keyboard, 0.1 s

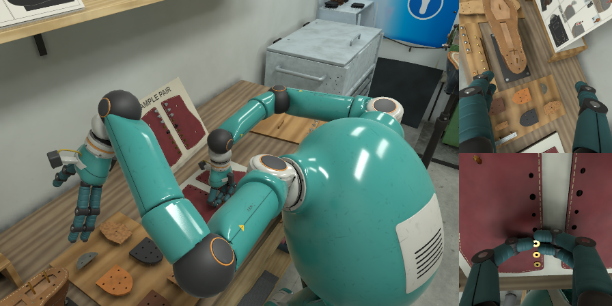R -27 769 799, 0 100 -1, 56 1 83, 2, tips 0 -11 129, 12 6 130, -12 11 130. L -319 482 489, -54 82 -18, -55 -19 81, 126, tips 0 75 145, 12 -74 147, -12 -74 147. Base. Camera 1611, 0 58 81, 100 0 0

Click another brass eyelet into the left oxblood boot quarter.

R> r2 x2
